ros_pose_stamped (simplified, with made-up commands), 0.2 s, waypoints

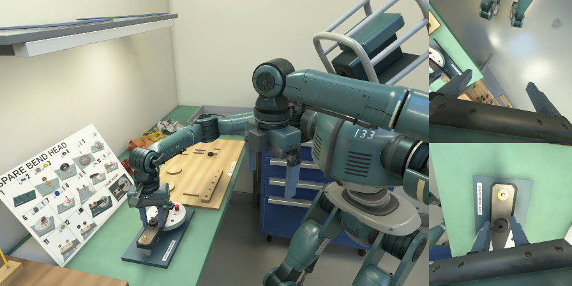R 586 -253 82, 1 1 -100, 88 -48 0, 36. L 414 47 327, 0 0 -100, 0 100 0, 110. Base. Camera 779 442 662, -46 -78 -43, -85 53 -4
right_pose: {position: {x: 0.5860, y: -0.2534, z: 0.0816}, orientation: {x: -0.860, y: -0.511, z: -0.004, w: 0.001}}
right_gripper: {position: 0.0358}
left_pose: {position: {x: 0.4142, y: 0.0465, z: 0.3275}, orientation: {x: -0.001, y: 1.000, z: 0.000, w: 0.000}}
left_gripper: {position: 0.1100}
base: {forward: 0.0000, left: 0.0000, turn_left: 0.000}

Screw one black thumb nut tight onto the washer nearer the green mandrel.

right_pose: {position: {x: 0.5858, y: -0.2533, z: 0.0819}, orientation: {x: -0.707, y: -0.707, z: -0.004, w: 0.002}}
base: {forward: -0.0003, left: -0.0003, turn_left: 0.000}
